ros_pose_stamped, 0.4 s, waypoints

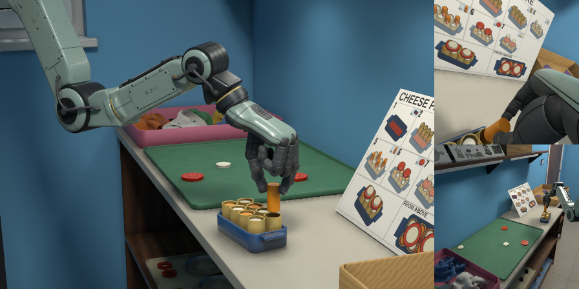R 253 -597 124, 0 -1 -100, 39 -92 1, 9, tips 20 37 149, 21 76 150, 8 54 76, -13 51 67. Base. Camera -686 -1455 501, 66 71 -23, 73 -68 -2
pose: {position: {x: 0.2527, y: -0.5972, z: 0.1243}, orientation: {x: 0.980, y: 0.200, z: -0.001, w: 0.005}}
gripper: {position: 0.0087}
thumb: {thumb_x: 0.0200, thumb_y: 0.0373, thumb_z: 0.1489}
index: {index_x: 0.0211, index_y: 0.0757, index_z: 0.1503}
middle: {middle_x: 0.0079, middle_y: 0.0544, middle_z: 0.0759}
ring: {ring_x: -0.0134, ring_y: 0.0513, ring_z: 0.0675}
base: {forward: 0.0000, left: 0.0000, turn_left: 0.000}

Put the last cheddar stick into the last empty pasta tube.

pose: {position: {x: 0.2530, y: -0.5957, z: 0.1209}, orientation: {x: 0.979, y: 0.204, z: 0.002, w: 0.005}}
gripper: {position: 0.0000}
thumb: {thumb_x: 0.0214, thumb_y: 0.0474, thumb_z: 0.1465}
index: {index_x: 0.0219, index_y: 0.0649, index_z: 0.1473}
middle: {middle_x: 0.0078, middle_y: 0.0536, middle_z: 0.0764}
ring: {ring_x: -0.0134, ring_y: 0.0505, ring_z: 0.0680}
base: {forward: 0.0002, left: 0.0000, turn_left: 0.001}
